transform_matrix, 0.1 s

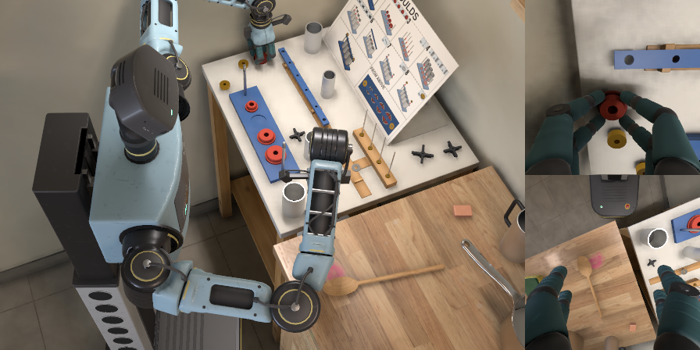R 411 -18 251, 0 0 -100, 0 100 0, 112, tips 19 -66 131, 19 66 131, -19 66 131, -19 -66 131. L 292 616 20, 0 0 -100, 36 -93 0, 19, tips 19 17 131, 19 -18 131, -19 -18 131, -19 17 131. Base. Camera 271 -752 1550, 1 53 -85, 100 -1 0
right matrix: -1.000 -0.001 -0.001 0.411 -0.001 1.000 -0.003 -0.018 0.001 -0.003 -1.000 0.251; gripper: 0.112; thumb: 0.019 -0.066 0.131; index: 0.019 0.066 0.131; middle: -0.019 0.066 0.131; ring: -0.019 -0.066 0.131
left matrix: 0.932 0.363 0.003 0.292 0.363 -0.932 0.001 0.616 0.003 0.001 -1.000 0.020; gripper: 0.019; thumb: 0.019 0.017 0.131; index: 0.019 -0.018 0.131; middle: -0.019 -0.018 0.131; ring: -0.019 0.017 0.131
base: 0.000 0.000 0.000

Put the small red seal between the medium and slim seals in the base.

right matrix: -1.000 -0.001 0.000 0.411 -0.001 1.000 -0.002 -0.018 0.000 -0.002 -1.000 0.251
left gripper: 0.000; thumb: 0.019 0.008 0.128; index: 0.019 -0.004 0.126; middle: -0.019 -0.004 0.126; ring: -0.019 0.004 0.126
